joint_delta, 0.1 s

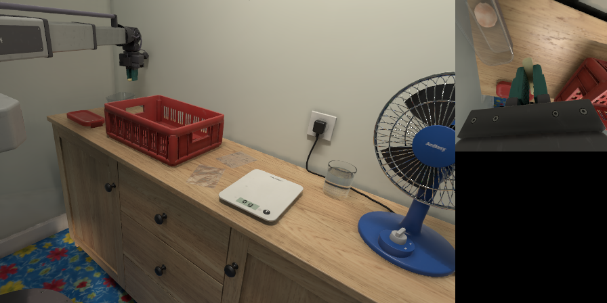R joints -23 195 195 0 -90 1, 780 302 169, 0 -1 -100, 37 -93 1, 11. Torso joints 622. Base. Camera -119 -761 427, 79 45 -40, 53 -84 10

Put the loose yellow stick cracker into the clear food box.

R454506506505503545497 B500500500
